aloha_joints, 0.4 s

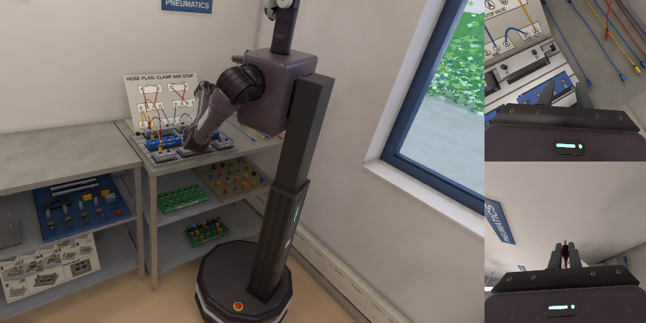R joints 6 38 42 95 -59 -4 -72, 586 -506 1207, 97 22 -9, 1 -42 -91, 13. L joints 28 1 -48 99 -68 -65 71, 424 -163 982, 34 -46 -82, -81 -58 -1, 40. Torso joints 815. Base. Camera -458 1032 1612, 43 -75 -51, -82 -56 14
[0.495, 0.018, -0.840, 1.731, -1.192, -1.140, 1.235, 0.36, 0.111, 0.655, 0.736, 1.657, -1.034, -0.067, -1.259, 0.12, 0.815, 0.000, 0.000, 0.000]

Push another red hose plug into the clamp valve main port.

[0.495, 0.017, -0.839, 1.731, -1.194, -1.141, 1.236, 0.36, 0.138, 0.621, 0.778, 1.651, -1.056, -0.010, -1.190, 0.00, 0.815, 0.000, 0.000, 0.000]
